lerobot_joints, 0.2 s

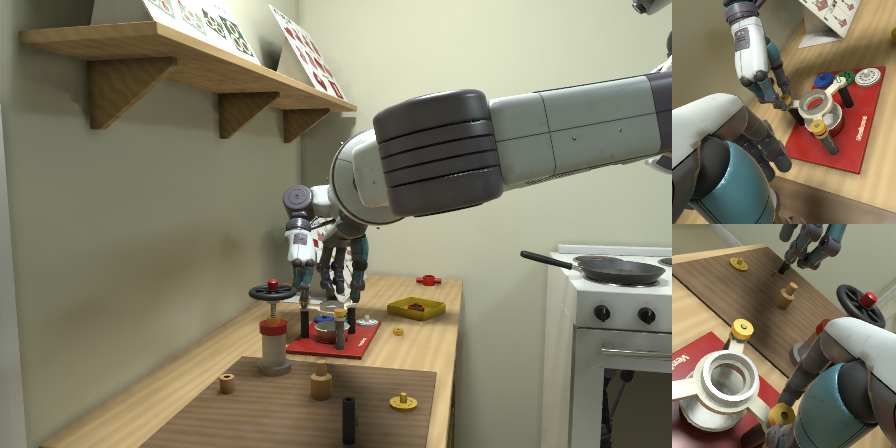R joints 89 19 -74 39 109 -85 -96, 851 -124 113, 1 1 -100, -35 94 1, 8, tips 22 38 153, 23 79 155, 9 55 79. L joints 95 45 -91 112 57 -54 38, 677 49 189, 0 0 -100, -80 60 0, 49, tips 21 -23 153, 30 -93 155, 6 -93 154. Torso joints 522. Base. Camera 281 1089 457, 37 -92 -12, -93 -37 -1
{"right_j1.pos": 88.8, "right_j2.pos": 19.2, "right_j3.pos": -73.7, "right_j4.pos": 39.3, "right_j5.pos": 109.1, "right_j6.pos": -84.8, "right_j7.pos": -96.2, "right_grip.pos": 7, "right_thumb_x.pos": 21.9, "right_thumb_y.pos": 38.2, "right_thumb_z.pos": 153.2, "right_index_x.pos": 23.2, "right_index_y.pos": 78.7, "right_index_z.pos": 155.3, "right_middle_x.pos": 8.9, "right_middle_y.pos": 55.5, "right_middle_z.pos": 79.3, "left_j1.pos": 95.2, "left_j2.pos": 45.3, "left_j3.pos": -90.9, "left_j4.pos": 111.9, "left_j5.pos": 57.2, "left_j6.pos": -53.6, "left_j7.pos": 38.4, "left_grip.pos": 41, "left_thumb_x.pos": 21.4, "left_thumb_y.pos": -23.1, "left_thumb_z.pos": 153.2, "left_index_x.pos": 30.1, "left_index_y.pos": -92.6, "left_index_z.pos": 154.5, "left_middle_x.pos": 6.0, "left_middle_y.pos": -92.8, "left_middle_z.pos": 154.2, "t1.pos": 521.5, "forward.pos": 0.0, "left.pos": 0.0, "turn_left.pos": 0.0}

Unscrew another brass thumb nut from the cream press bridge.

{"right_j1.pos": 90.0, "right_j2.pos": 15.8, "right_j3.pos": -74.4, "right_j4.pos": 33.2, "right_j5.pos": 108.2, "right_j6.pos": -90.0, "right_j7.pos": -103.2, "right_grip.pos": 0, "right_thumb_x.pos": 21.8, "right_thumb_y.pos": 50.4, "right_thumb_z.pos": 150.0, "right_index_x.pos": 25.4, "right_index_y.pos": 63.2, "right_index_z.pos": 150.9, "right_middle_x.pos": 8.9, "right_middle_y.pos": 55.5, "right_middle_z.pos": 79.2, "left_j1.pos": 95.3, "left_j2.pos": 45.2, "left_j3.pos": -90.9, "left_j4.pos": 111.9, "left_j5.pos": 57.1, "left_j6.pos": -53.6, "left_j7.pos": 38.5, "left_grip.pos": 41, "left_thumb_x.pos": 21.5, "left_thumb_y.pos": -23.5, "left_thumb_z.pos": 153.2, "left_index_x.pos": 30.0, "left_index_y.pos": -91.9, "left_index_z.pos": 154.5, "left_middle_x.pos": 6.0, "left_middle_y.pos": -92.0, "left_middle_z.pos": 154.1, "t1.pos": 521.4, "forward.pos": 0.0, "left.pos": 0.0, "turn_left.pos": 0.0}
